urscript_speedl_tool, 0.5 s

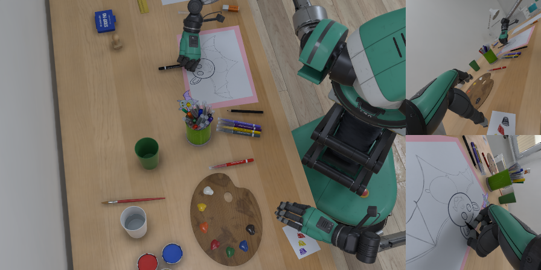R -65 1496 1080, -37 93 -8, 21 0 -98, 0, tips 17 35 107, 19 54 108, 6 43 65, -9 40 58, -21 40 53. L 262 1387 474, -42 87 27, 73 50 -47, 96, tips 15 12 123, 21 -106 124, 4 -106 125, -13 -107 122, -28 -104 102. Camera 1496, 0 88 47, 100 0 0

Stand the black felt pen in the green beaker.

speedl(in_tool([-0.015, 0.000, -0.037, 0.00, 0.00, 0.00]), a=5) # right
rq_move(255) # right
set_thumb([-0.002, 0.000, 0.000]) # right
set_index([-0.002, 0.002, 0.000]) # right
set_middle([0.000, 0.002, 0.003]) # right
set_ring([-0.002, 0.002, 0.002]) # right
set_little([-0.001, 0.000, 0.002]) # right
speedl(in_tool([0.000, 0.000, 0.000, 0.00, 0.00, 0.00]), a=5) # left
rq_move(0) # left
set_thumb([0.000, 0.000, 0.000]) # left
set_index([0.000, 0.000, 0.000]) # left
set_middle([0.000, 0.000, 0.000]) # left
set_ring([0.000, 0.000, 0.000]) # left
set_little([0.000, 0.000, 0.000]) # left
